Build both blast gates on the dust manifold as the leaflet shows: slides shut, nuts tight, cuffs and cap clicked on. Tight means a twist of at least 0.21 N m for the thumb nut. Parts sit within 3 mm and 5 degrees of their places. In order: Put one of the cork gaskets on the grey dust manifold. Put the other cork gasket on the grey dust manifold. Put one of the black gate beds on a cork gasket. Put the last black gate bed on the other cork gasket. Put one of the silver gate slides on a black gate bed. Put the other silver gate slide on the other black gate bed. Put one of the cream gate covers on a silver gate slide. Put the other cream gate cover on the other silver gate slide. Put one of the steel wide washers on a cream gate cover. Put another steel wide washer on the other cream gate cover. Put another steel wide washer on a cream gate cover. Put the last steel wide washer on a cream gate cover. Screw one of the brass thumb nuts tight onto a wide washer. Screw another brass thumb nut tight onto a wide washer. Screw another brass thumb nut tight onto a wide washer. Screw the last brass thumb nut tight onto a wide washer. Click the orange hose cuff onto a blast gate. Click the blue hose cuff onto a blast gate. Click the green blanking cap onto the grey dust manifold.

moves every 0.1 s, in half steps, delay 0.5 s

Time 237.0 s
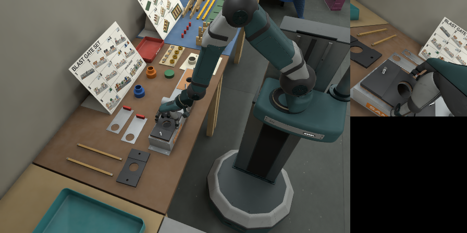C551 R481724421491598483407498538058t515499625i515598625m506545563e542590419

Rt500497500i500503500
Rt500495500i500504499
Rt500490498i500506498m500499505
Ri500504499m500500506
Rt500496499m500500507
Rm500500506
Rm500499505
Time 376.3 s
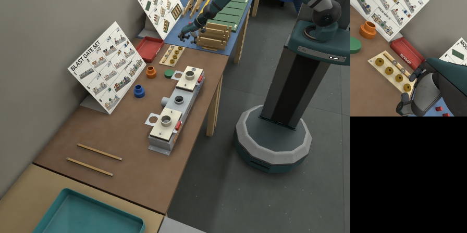C551 R509720573498600501407498536020t517522607i517571608m507543574e597606542

hold
B502500499
B509500495
B518500489
B528500484
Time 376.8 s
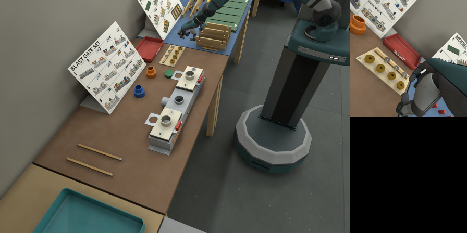C551 R509720576498600501408497538020t517522607i517571608m507543574e597607544

B537499479
R502500501 B546499474
R500500500 B554499470
B559498468
B564498463
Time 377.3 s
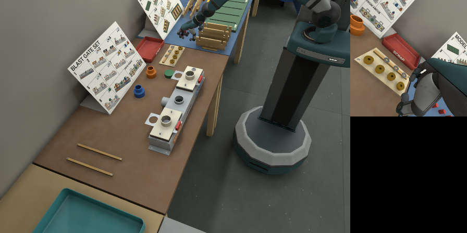C551 R507720575498600501409497541020t517522607i517571608m507543574e594607540

R500500503 B568498461
B570498460
B572497458
B571497459
B568497461
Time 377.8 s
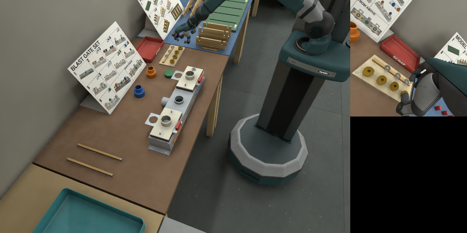C551 R498720570498600502414497551020t517522607i517571608m507543574e581607525

B565498463
B560498466
B555498469
B547499473
B539499478
